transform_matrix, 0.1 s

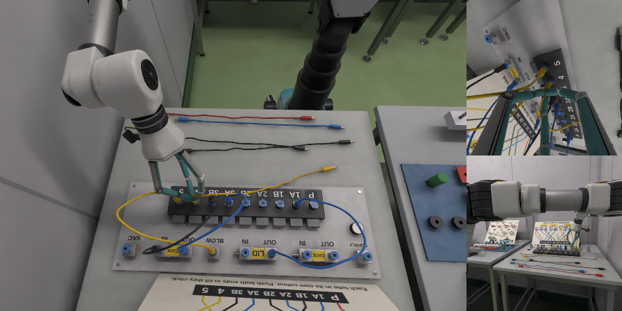R 592 -480 92, 39 20 -90, -61 79 -9, 0, tips 0 -5 200, 6 4 198, -6 6 201. Base. Camera 762 -381 654, -43 0 -90, 3 100 -1
matrix: -0.691 -0.609 0.390 0.592 -0.581 0.788 0.201 -0.480 -0.430 -0.088 -0.898 0.092; gripper: 0.000; thumb: 0.000 -0.005 0.200; index: 0.006 0.004 0.198; middle: -0.006 0.006 0.201
base: 0.000 0.000 0.000

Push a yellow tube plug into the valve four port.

matrix: -0.690 -0.609 0.392 0.592 -0.581 0.788 0.202 -0.479 -0.432 -0.088 -0.898 0.092; thumb: 0.000 0.006 0.196; index: -0.001 -0.001 0.196; middle: 0.009 -0.005 0.195
